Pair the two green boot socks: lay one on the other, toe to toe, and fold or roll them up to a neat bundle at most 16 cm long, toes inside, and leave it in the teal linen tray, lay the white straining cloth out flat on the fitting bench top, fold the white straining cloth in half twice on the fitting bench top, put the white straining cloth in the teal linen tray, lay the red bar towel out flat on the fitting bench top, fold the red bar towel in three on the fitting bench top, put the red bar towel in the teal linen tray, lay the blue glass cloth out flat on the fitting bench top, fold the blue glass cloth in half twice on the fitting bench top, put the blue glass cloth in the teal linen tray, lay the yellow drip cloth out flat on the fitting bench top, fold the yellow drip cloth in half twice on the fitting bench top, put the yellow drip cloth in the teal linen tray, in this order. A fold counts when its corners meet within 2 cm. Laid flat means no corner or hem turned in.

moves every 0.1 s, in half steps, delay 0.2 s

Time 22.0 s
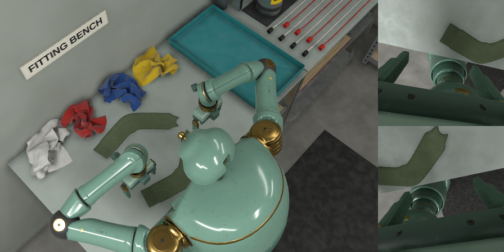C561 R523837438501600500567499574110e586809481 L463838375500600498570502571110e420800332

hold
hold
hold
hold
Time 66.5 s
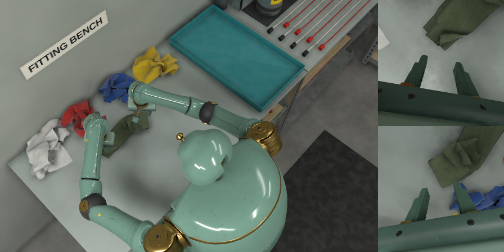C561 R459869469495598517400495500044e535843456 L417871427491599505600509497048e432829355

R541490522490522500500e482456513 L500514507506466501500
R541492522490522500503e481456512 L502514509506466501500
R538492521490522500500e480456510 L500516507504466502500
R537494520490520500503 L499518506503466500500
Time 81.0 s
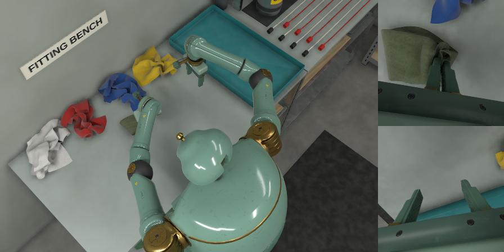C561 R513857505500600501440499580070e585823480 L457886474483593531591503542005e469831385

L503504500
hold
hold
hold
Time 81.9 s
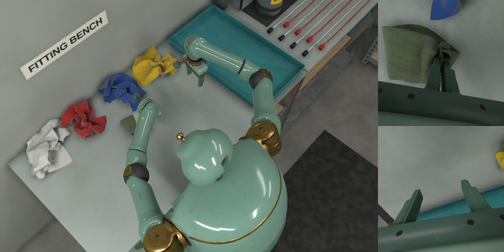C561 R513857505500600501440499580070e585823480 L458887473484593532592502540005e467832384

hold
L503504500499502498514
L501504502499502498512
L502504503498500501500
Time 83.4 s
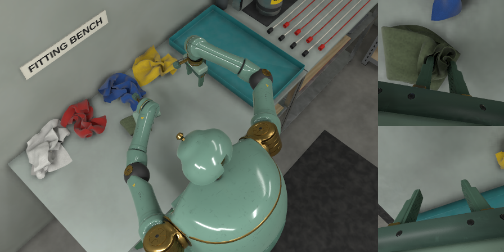C561 R513857505500600501440499580070e585823480 L457887473484594532592502540026e467831384

L505478494500500500503
L504466489
L504456485498500501504
L505452476494504499500
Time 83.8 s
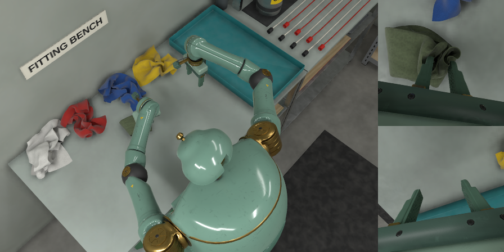C561 R513857505500600501440499580070e585823480 L457884472484593532592502540029e465831383

L508454471489508498500
L505458466482512496500
L500462463478516494504
L493462458478518494500
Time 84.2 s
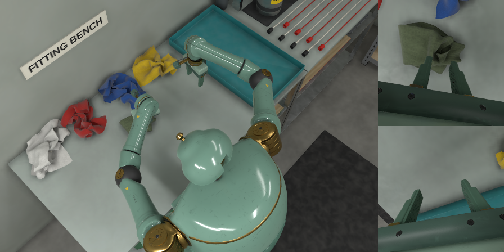C561 R513857505500600501440499580070e585823480 L458873466486595528593503536032e460830381

L487462452478518494500
L485466444478518494500
L482470436478518494504
L475474434478516494500
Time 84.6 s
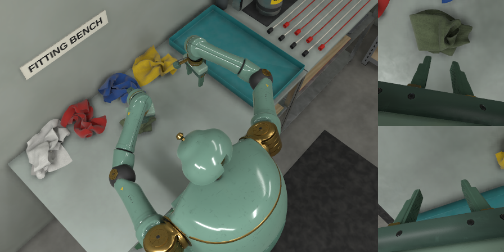C561 R513857505500600501440499580070e585823480 L455865457493599515597504523036e456826380

L471478439481514494500
L478484451484510495500
L485492464488508497500
L493496480492504499500
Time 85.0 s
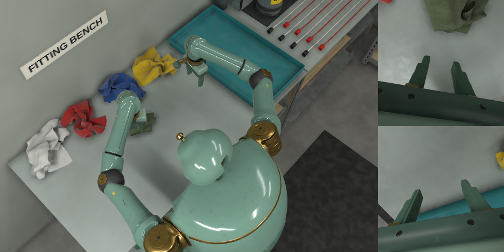C561 R513857505500600501440499580070e585823480 L449860443497600503599502512040e447822375

hold
hold
hold
hold
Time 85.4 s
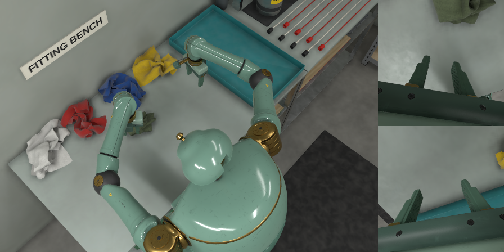C561 R513857505500600501440499580070e585823480 L447859440498600498600502509040e444820373

hold
L506498501
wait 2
L504500499
hold
R502508499500502500504 L503500498500500500503
R492506493e432498503 L500498493500502500500
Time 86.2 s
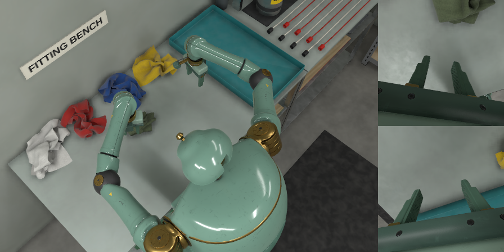C561 R513857505500600501440499580070e585823480 L447859440498600498600502509040e444820373

R481506484498504501500 L494496485500506500506
R464510472498504501500 L486494475500508500500
R454512462498506501508 L483494468500508500508
R447514453498508501500 L483494460500510500500
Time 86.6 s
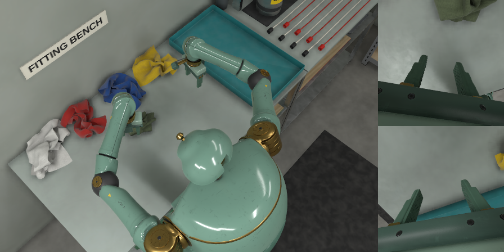C561 R511857503501600501441499581070e583824480 L446858438498600498600502507049e442820372

R449514449498508501503 L480492457499512498507
R447516447498508501500 L478492457499514498500
R446518448498508501504 L478490457500514500507
R441516449498510501500e384500479 L479490456500512500500
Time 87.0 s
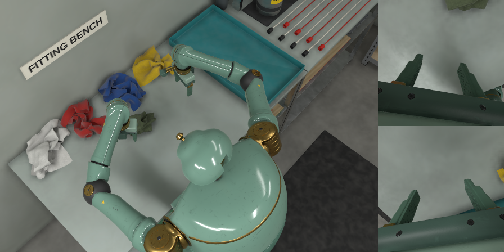C561 R499858494501600501445500584081e575824480 L441857430498600499600502500064e435820364

R441510452498510501503 L480488457498512501506
R447510453498508501500 L482490459497512500500
R455510456498506501500 L482490463499510498503
R464508465498504501500 L487492470500508500500
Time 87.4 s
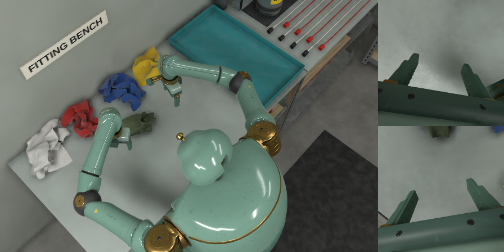C561 R486861482501600501451500587088e564825478 L436855420498600499599502490077e429819355

R475504476498504501500 L492494479500506500500
R490504487
R499504496501500502505 L504498499
R504504502501500502500
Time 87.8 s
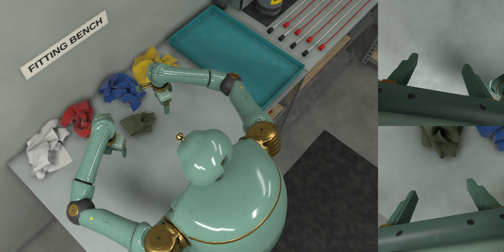C561 R477861475501600500455500589088e555824476 L432854413498600499599502483080e425818348

hold
R504504502498500501497
hold
hold
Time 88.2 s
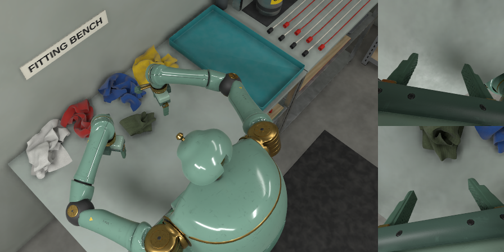C561 R476862474501600501455499589093e555825476 L432854413498600499599501483080e425818347

R504502499
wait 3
R504502502 L505498504
R504500502 L506498505
hold
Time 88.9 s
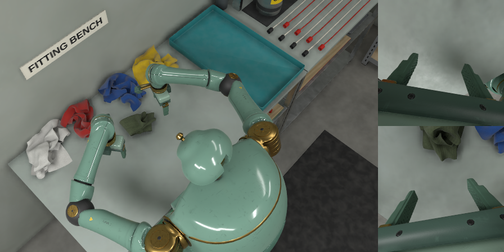C561 R476862474501600501455500589090e555825476 L432854413498600499599501483080e425818347

hold
hold
R500502500500494500500
R494502499500488500505
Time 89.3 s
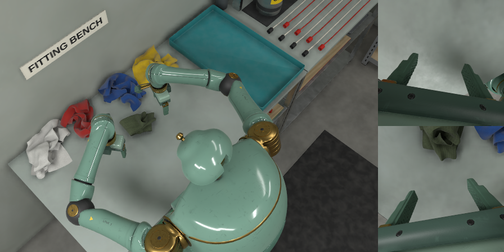C561 R476861474501600501455500589090e555824476 L432854413498600499599501483080e425818348

R488504497500482500500
R482508496501476502500
R480510497501470502500e416506458
R480510497503466500500
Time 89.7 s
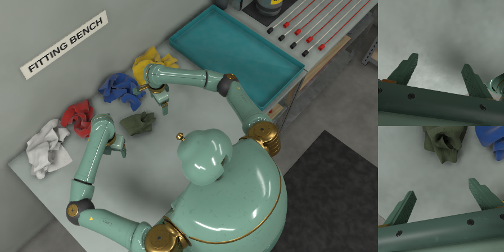C561 R474861474501600501446500584095e553824475 L432853413498600499599501483080e425818348

R480510497503466500500
R482510496503466500504
R484512495501466502500
R485512496501466502500
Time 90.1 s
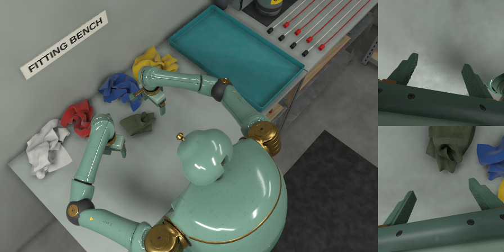C561 R469863473501600503426498568095e547827472 L432854413498600499599501483080e425818348

R485514494503466500500
R485516494504468502505
R488518494502468503500
R491518494501466502500
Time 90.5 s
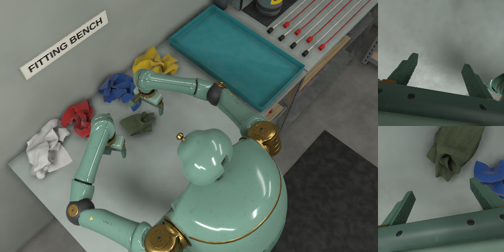C561 R465865472500600505411498546104e543829469 L432854413498600499599501483080e425818348

R492518496503466500500
R489518496503466500504
R492520496503466500500
R493522498503466500500
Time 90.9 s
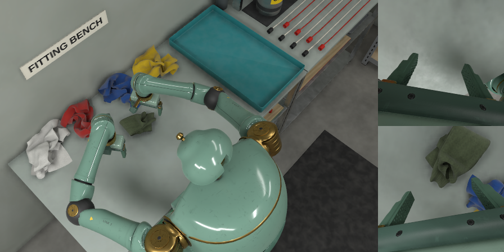C561 R462869472499600507403497522108e540833466 L432854413498600499599501483080e425818348

R495522496504468502500
R494524495504468502500
R495532494503468500500
R498542494504468499500
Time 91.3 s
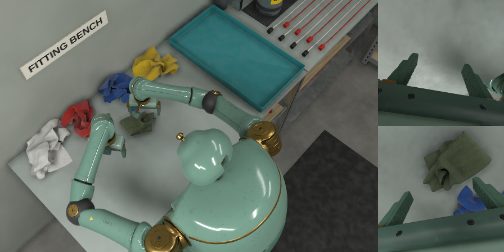C561 R459874471497600509400497497108e538835463 L432854413498600499599501483080e425818348

R502548496506468501500
R503548498506470501500
R505538496504472502500
R508526497502476503486
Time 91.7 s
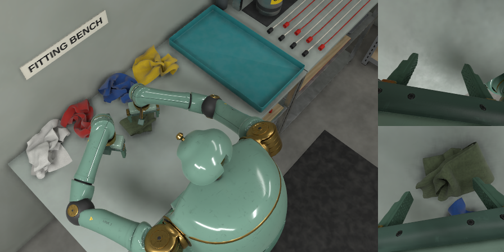C561 R458883471496599512404499473108e538839460 L432854413498600499599501483080e425818348

R519512506499486508500
R531506512495496514485
R534506515494500515500
R528510514492500513494
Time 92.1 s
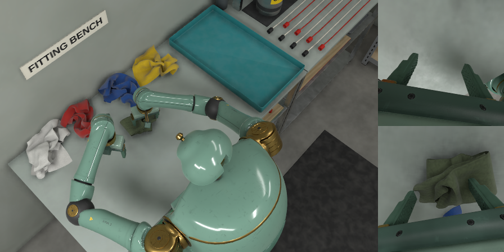C561 R459887471490599512409496459082e541843461 L432854413499600499599501483080e425818348

R520510510494502512500
R516508505494502509500
hold
hold
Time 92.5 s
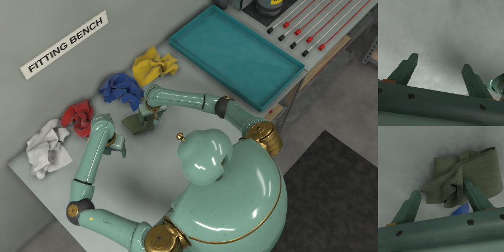C561 R464888474481598508410486460075e551847464 L432854413499600499599501483080e425818348

hold
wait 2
R504506499
R503508500
R503510500
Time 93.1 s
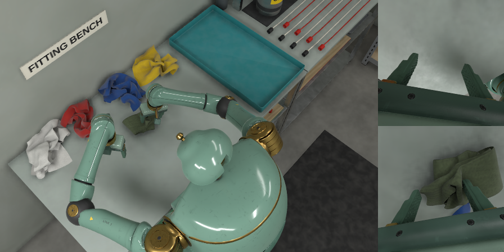C561 R464889474480598507410485460075e553847464 L432854413498600499599501483080e425818348

R503508500
R504508499
R503508500
R504508502
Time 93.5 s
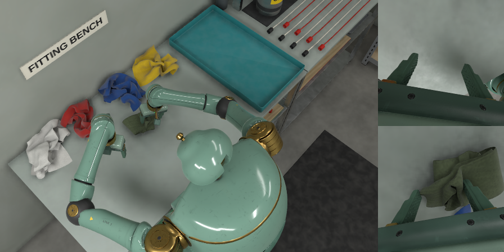C561 R464890474480598507410485460075e552847464 L432854413498600499599501483080e425818348

R503508500
R503510500
R503510500
R503508500
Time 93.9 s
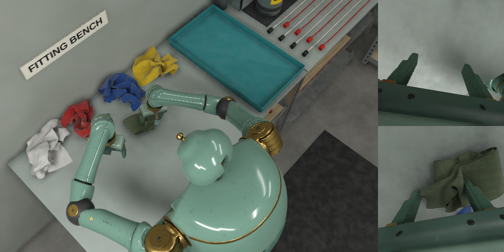C561 R464891474480598507410485460075e552848463 L432853413498600499599501483080e425818348

R504508499
hold
R504506502
R503508500
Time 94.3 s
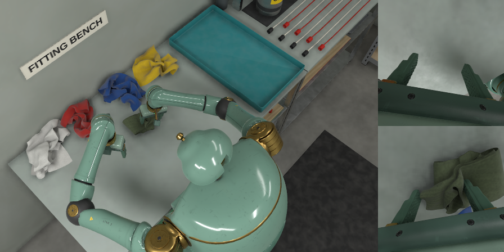C561 R464892474480598507410485460075e552848463 L432853413498600499599501483080e425818348

R503508500500500500496
hold
R500508500498500501495
R499508498
R499508498500500500495
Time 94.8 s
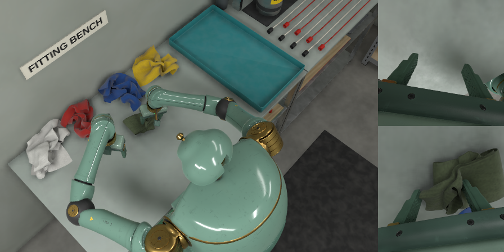C561 R464892474480598507410485460072e552848463 L432853413498600499599501483080e425818348

hold
R502506499500500500495
R500506497
R499508498500500500495
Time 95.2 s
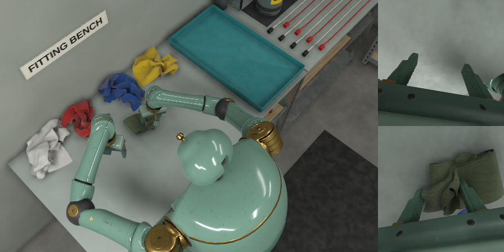C561 R463892474480598507410484460062e551848463 L432853413498600499599501483080e425818348

R499508498
R502508499502500499495
R502508499
R502508499499500498495
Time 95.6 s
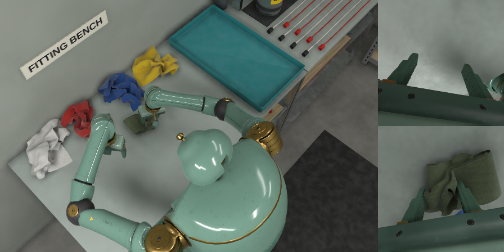C561 R462892473479598507410484460052e551848462 L432853413498600499599501483080e425818348

R502508499
R502508499500500500494
R502508499
R502510499500500497495
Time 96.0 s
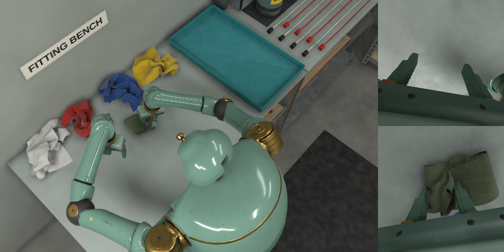C561 R461892473479598506410484460043e550848462 L432853413498600499599501483080e425818348

R502508499
R502508499499502498495
R500508497500502500500
R502508499500500500495
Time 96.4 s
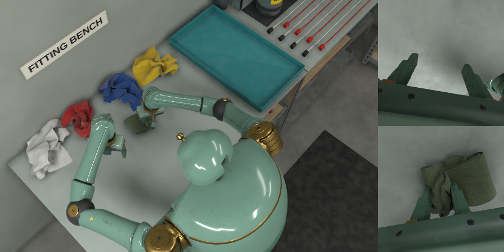C561 R460892473480598507410484459032e549847462 L432853413498600499599501483080e425818348

R500508497
R500510497500500500494
R500508497
R502508499499500498494
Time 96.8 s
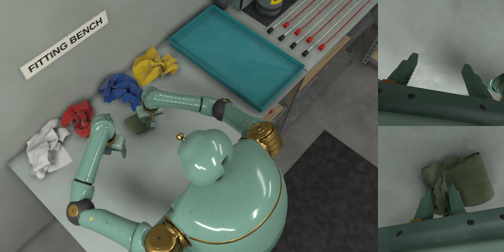C561 R459892472479598507410484460024e548847462 L432853413498600499599501483080e425818348

R502510499
R500510497499500498493
R500508497
R502508496
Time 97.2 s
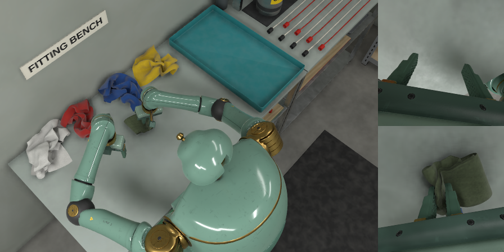C561 R459891472480598507410484460015e547847461 L432853413498600499599501483080e425818348

R502508496
R499508496500500500494
R499508496
R499508496498502501494
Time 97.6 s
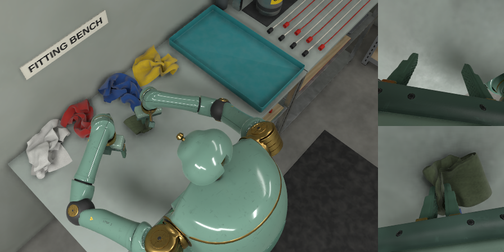C561 R458891472480598507410484459012e547847461 L432853413498600499599501483080e425818348

R500506497498502501494
R503508498500500500495
hold
hold
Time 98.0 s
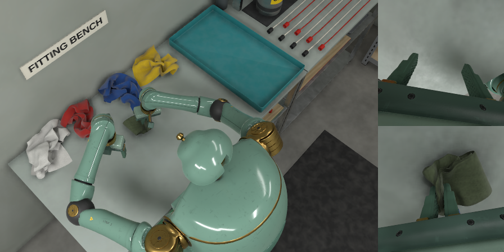C561 R457891471480598507410484460011e546847461 L432853413498600499599501483080e425818348

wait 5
R503498498
R502490496499500498500
R500478497500502497500
R499468498500502497500
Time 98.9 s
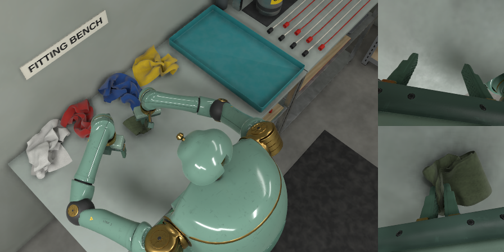C561 R457891471480598507410484459011e546847461 L432853413498600499599501483080e425818348

R498460497499502496500
R500456497498504494500
R503454498497508492500
R507454500496510491500
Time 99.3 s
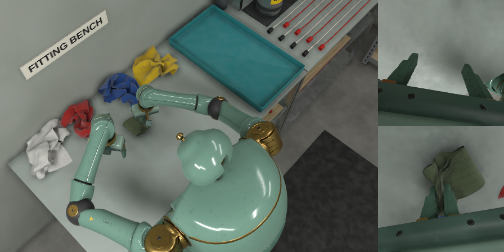C561 R456884471482598508409487460011e543843461 L432853413498600499599501483080e425818348

R512456499493512490500
R514456499493512490500
R514454502493512490500
R514452502494512492500
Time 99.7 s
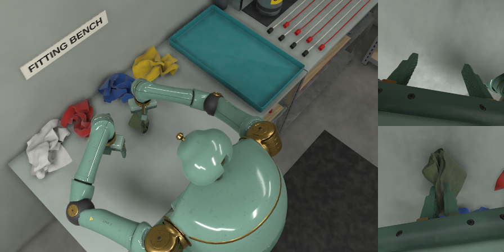C561 R456874470489599506406492467011e539837463 L432853413498600499599501483080e425818348

R517456502494512492500
R518464501495510494500
R517470500496508495500
R513478498498504497500
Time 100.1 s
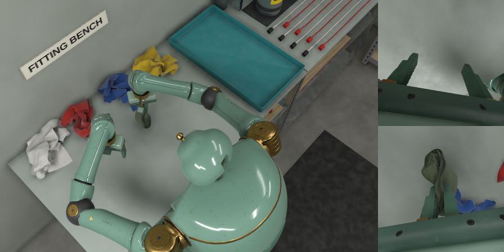C561 R459864471497600502403497475010e537830465 L432853413498600499599501483080e425818348

R508486497497502500500
hold
hold
hold
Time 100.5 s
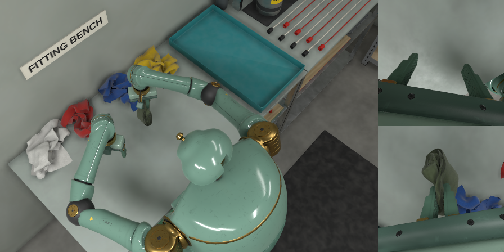C561 R461860471500600500402500479010e537826467 L432853413498600499599501483080e425818348

hold
R505498496
R504498495
R504498495
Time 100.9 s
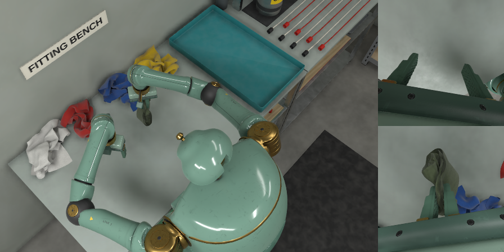C561 R460860471500600500402500479010e537826467 L432853413498600499599501483080e425818348

hold
hold
hold
hold
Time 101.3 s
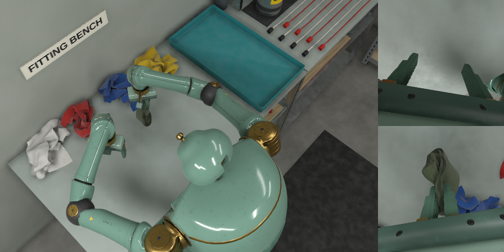C561 R460860471500600500402500479010e537826466 L432853413498600499599501483080e425818348

hold
hold
hold
hold
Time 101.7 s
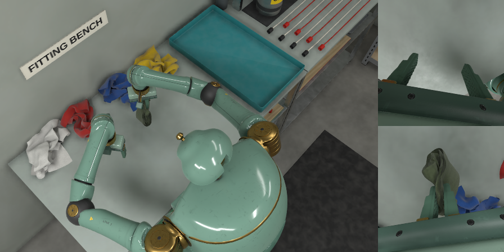C561 R460859471500600500402500479010e537826466 L432853413498600499599501483080e425818348

R518496507500504500500
R532492516500508500500
R548488527498512501500
R559486535498516501500
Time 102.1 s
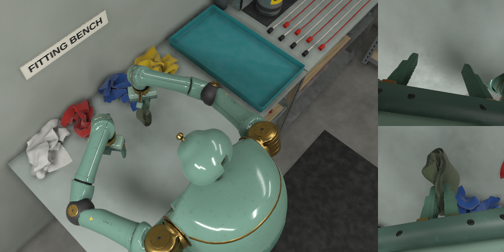C561 R461859472500600500402500480010e537825467 L432854413499600499599501483080e425818348

R570484547500520500500
R578482554500520500500
R580484553500520500500
R579488551499522498500e506482508
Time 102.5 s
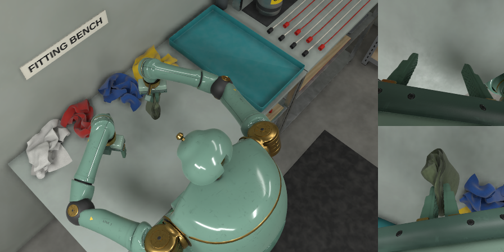C561 R472856479500600501400500491010e548824474 L432854413499600499599501483080e425818348

R579492545497522500500
R584496542497522500500
R587494542500522500500
R588498544500522500500
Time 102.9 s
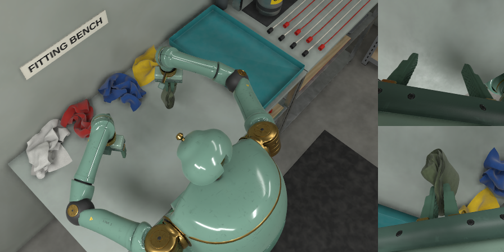C561 R489852489500600501400500506010e564822479 L432854413499600499599501483080e425818348

R585502543497520500500
R586506541497520500500
R590508537497520500500
R594510532497520500500
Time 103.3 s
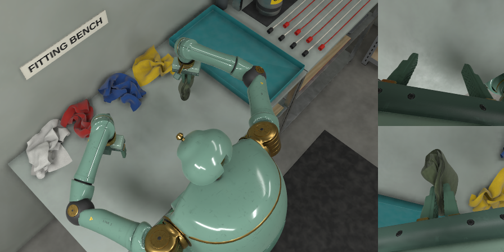C561 R507850498500600502402500521010e580820481 L432853413499600499599501483080e425818348

R597510529497520500500
R597510529497522500500
R596508528498522501500
R598512527497520500500
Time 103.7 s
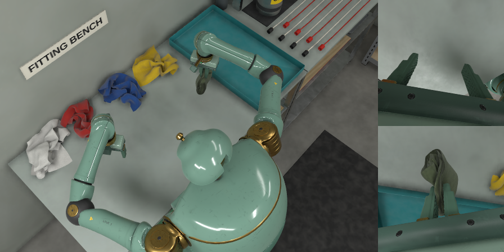C561 R526850506501600502406500535010e597817480 L432854413499600499599501483080e425818348

R599514528496520501500
R596514531496520501500
R591516531497520500500
R586520531497520500500
